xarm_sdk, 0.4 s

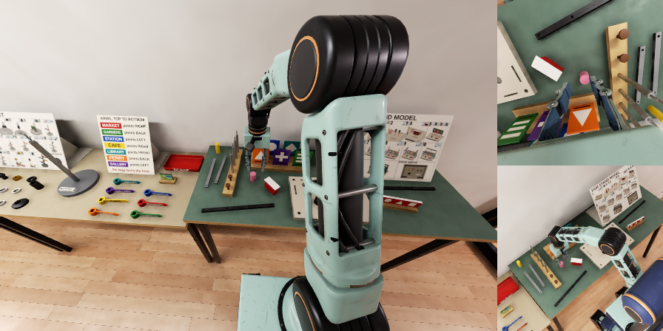R 504 140 100, -1 -1 -100, 1 100 -1, 45. Base. Camera 1 140 618, 70 4 -72, 6 -100 0
arm.set_servo_cartesian([504.1, 139.6, 100.0, -179.6, -0.4, 179.6])
arm.set_gripper_position(279)
base.move(0.0, 0.0, 0.0)

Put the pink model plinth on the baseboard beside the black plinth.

arm.set_servo_cartesian([509.6, 150.8, 84.6, -180.0, 0.1, 179.6])
